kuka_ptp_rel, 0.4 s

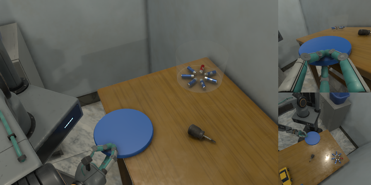R joints 27 83 127 43 90 -108, 316 126 16, 5 100 -5, 81 -7 -59, 0, tips 0 -6 145, 7 2 146, -9 5 147. Torso joints 524. Camera 647 -263 703, -35 65 -68, 91 41 -7

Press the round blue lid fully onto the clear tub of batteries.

PTP_REL {A1 -2.03, A2 -5.15, A3 4.58, A4 1.14, A5 1.45, A6 -0.36}
GRIP(19.7)
